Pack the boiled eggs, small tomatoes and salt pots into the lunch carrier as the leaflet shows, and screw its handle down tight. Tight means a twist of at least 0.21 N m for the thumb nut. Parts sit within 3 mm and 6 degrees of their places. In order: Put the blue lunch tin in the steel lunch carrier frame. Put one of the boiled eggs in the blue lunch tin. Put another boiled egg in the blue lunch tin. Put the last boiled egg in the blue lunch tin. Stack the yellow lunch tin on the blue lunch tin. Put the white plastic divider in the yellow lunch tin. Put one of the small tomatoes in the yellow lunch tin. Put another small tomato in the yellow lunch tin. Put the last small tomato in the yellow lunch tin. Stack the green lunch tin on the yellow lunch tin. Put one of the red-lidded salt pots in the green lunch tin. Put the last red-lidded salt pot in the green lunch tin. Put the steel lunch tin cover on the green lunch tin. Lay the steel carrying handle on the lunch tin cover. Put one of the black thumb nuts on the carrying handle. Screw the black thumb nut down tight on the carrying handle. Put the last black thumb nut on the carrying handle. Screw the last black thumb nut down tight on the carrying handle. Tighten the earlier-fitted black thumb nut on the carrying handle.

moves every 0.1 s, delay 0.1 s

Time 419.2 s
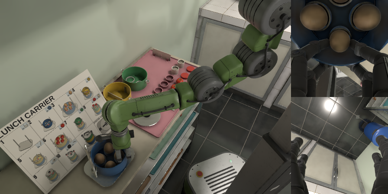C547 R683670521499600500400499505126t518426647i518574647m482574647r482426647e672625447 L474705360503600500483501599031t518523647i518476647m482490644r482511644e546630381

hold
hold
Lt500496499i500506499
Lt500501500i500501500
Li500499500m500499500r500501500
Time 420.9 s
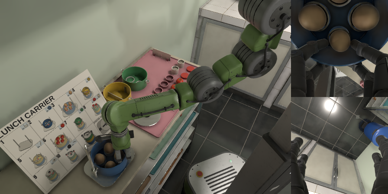C547 R683670521499600500400499505126t518426647i518574647m482574647r482426647e672625447 L474705360503600501483499599038t518526647i518472646m482485644r482515644e545630380

L502487497
L502479496
L500476494
L490478491500500501500i500501500m500496501r500504501
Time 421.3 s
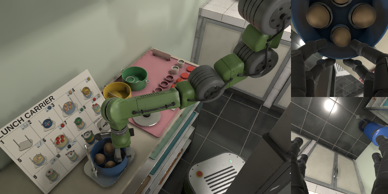C547 R683670521499600500400499505126t518426647i518574647m482574647r482426647e672625447 L474700359503600501483499599041t518526647i518469647m482485644r482515644e546629380

L478485489500501501500t500499500i500504500m500492502r500507502
L470491489500501501500i500506500m500492502r500508502
L469495489499501501500m500494502r500506502
L473498491m500496501r500504501
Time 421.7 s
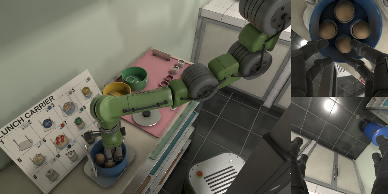C547 R684670521499600500400499505126t518426647i518574647m482574647r482426647e672625447 L465694355502600501484499599036t518525647i518473647m482478646r482522646e539625377

L480498493499500502500
L490498496500500502500
Lr500501500
hold
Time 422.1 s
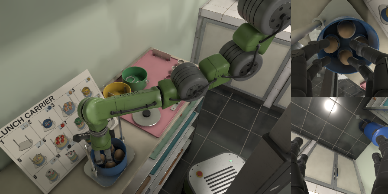C547 R683670521499600500400499505126t518426647i518574647m482574647r482426647e672625447 L457694353501600501484500599035t518525647i518475647m482476646r482524646e531622375

hold
L500500503t500503500i500497500m500497500r500503500
L499501508t500508500i500492500m500491500r500509500
L499501511499500500500t500513500i500486500m500486500r500514500
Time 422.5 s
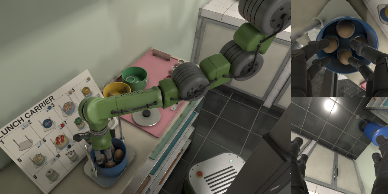C547 R683670521499600500400499505126t518426647i518574647m482574647r482426647e672625447 L457694354500600501484499599037t518527647i518474647m482474646r482526647e531622375

L499500510t500515500i500485500m500484500r500516500
Lr500511500
L501499502
hold
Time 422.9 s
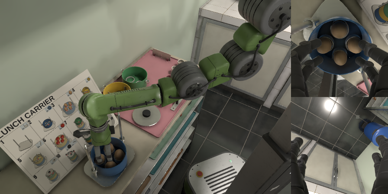C547 R683670521499600500400499505126t518426647i518574647m482574647r482426647e672625447 L457694357500600499484501599068t518542647i518459647m482458647r482541647e531623377

hold
hold
L502499490t500494500i500506500m500506500r500494500
L505498484t500489500i500511500m500511500r500489500
L514499490t500488500i500512500m500512500r500488500
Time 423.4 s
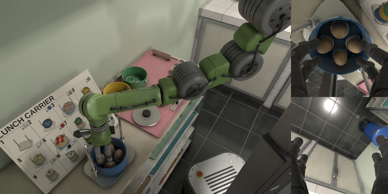C547 R683670521499600500400499505126t518426647i518574647m482574647r482426647e672625447 L457694356500600500485500599068t518542647i518458647m482458646r482542647e531623376

L524500501501499499500t500488500i500512500m500512500r500488500
L531501509t500497499i500505499m500505499r500495499
L531500511500499498500t500493498i500510498m500510498r500490498
L528503511500499498500t500498500i500502500m500503500r500498500
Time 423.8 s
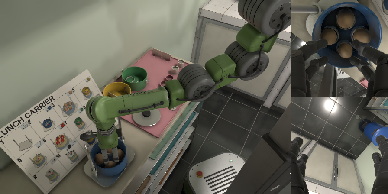C547 R683669521500600500400500505126t518426647i518574647m482574647r482426647e672625447 L465694355501600501483500599041t518528647i518472647m482471646r482529647e538625377

L522506510t500496500i500504500m500503500r500496500
L512511508t500501501i500498501m500499501r500502501
L503514507
L500515505
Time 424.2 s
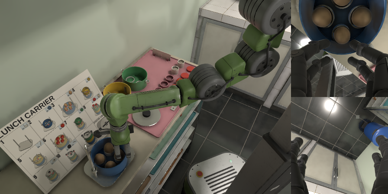C547 R684670521499600500400499505126t518426647i518574647m482574647r482426647e672625447 L474697360502600500483500598034t518525646i518475646m482475646r482525646e546628380

L500513502
L500508500
hold
hold
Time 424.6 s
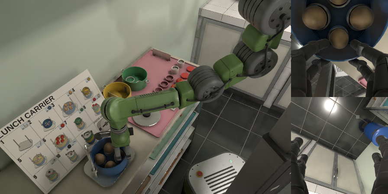C547 R683670521499600500400499505126t518426647i518574647m482574647r482426647e672625447 L473702361503600501482500598037t518527646i518474647m482474646r482526646e546630381

hold
L501502499500499500500
L502505498
L501507497
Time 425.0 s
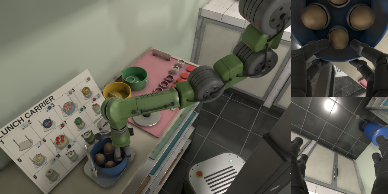C547 R684670521499600500400499505126t518426647i518574647m482574647r482426647e672625447 L474703361503600501482500598037t518527646i518474647m482474646r482526646e546630381

L501506498
L501504499
hold
hold
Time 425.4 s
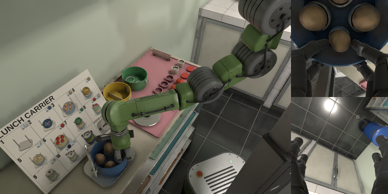C547 R683670521499600500400499505126t518426647i518574647m482574647r482426647e672625447 L474706360503600501482500598037t518527646i518474647m482474646r482526646e545630380

hold
Lt500499500i500502500m500502500r500498500
Lt500494499i500509498m500508498r500492498
Lt500499500i500502500m500502500r500498500
Lt500494499i500509498m500508498r500492498
Lt500488496i500517494m500515495r500485495
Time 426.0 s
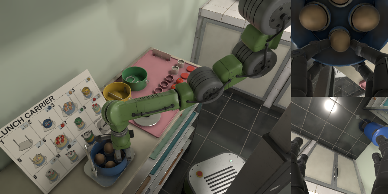C547 R683670521499600500400499505126t518426647i518574647m482574647r482426647e672625447 L474705360503600501482500598032t518525646i518477646m482479645r482522645e545631380

Lt500481493i500526489m500523490r500476490
Li500524490m500518492r500482492
Lt500480493i500526490m500511496r500488496
hold
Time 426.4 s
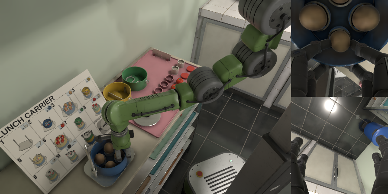C547 R683670521499600500400499505126t518426647i518574647m482574647r482426647e672625447 L474706360503600501482500598028t518523646i518479645m482494640r482506640e545631380

Lm500509497
Li500527489
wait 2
L500498499
L500496499
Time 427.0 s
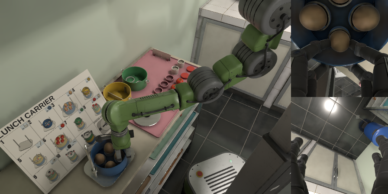C547 R683670521499600500400499505126t518426647i518574647m482574647r482426647e672625447 L474705360503600501482500598028t518522646i518478646m482494641r482506641e545631380

L500496499501501501500
L501497499502503501500
L501499498503503501500
L501500498503503501500
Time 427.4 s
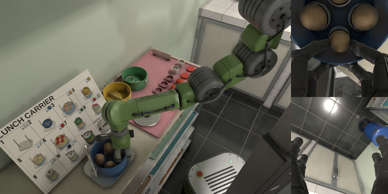C547 R683670521499600500400499505126t518426647i518574647m482574647r482426647e672625447 L474704360502600502484499599028t518522646i518478646m482494641r482506641e546630380

hold
hold
hold
L500501499t500485495i500523492m500505498r500495498
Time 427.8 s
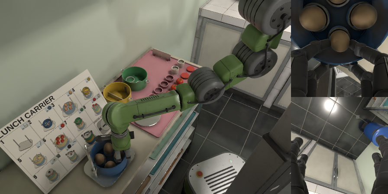C547 R683670521499600500400499505126t518426647i518574647m482574647r482426647e672625447 L474705360501600504486496599028t518522646i518478646m482494641r482506641e546630380

Lt500487496i500520493m500502499r500498499
Lt500488496i500518494m500501500r500499500
L501500500t500489496i500516494m500499500r500501500
Lt500489497i500515496m500499501r500501501
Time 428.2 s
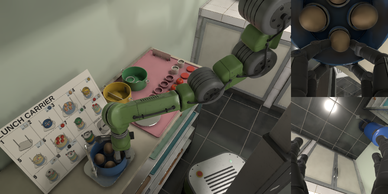C547 R683670521499600500400499505126t518426647i518574647m482574647r482426647e672625447 L473705360501600504486496599028t518523646i518478646m482493642r482507642e546630380

Lt500490497i500514496m500498501r500502501
hold
Lr500502500
Lt500493498i500510497r500501500
Lt500498499i500504499
Lt500501500i500499500
Lt500501500i500499500m500499500
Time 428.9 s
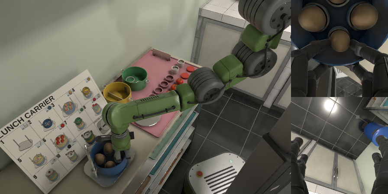C547 R683670521499600500400499505126t518426647i518574647m482574647r482426647e672625447 L474705360501600504486496599031t518524647i518477647m482492642r482509643e546630380

Lt500501500i500498500m500498500r500502500
Lt500502500i500498500m500497500r500503500
Lt500503500i500497500m500496500
Lt500502500i500498500m500497500
Lt500499500i500500499
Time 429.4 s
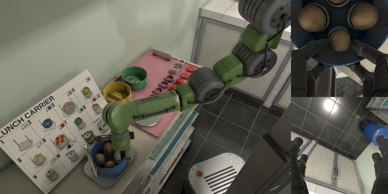C547 R683670521499600500400499505126t518426647i518574647m482574647r482426647e672625447 L474705360501600504486496599037t518527647i518474647m482488642r482512643e546630380

Li500501500
Lt500498500m500498501r500503501
Lm500492503r500509503
Lm500492503
hold
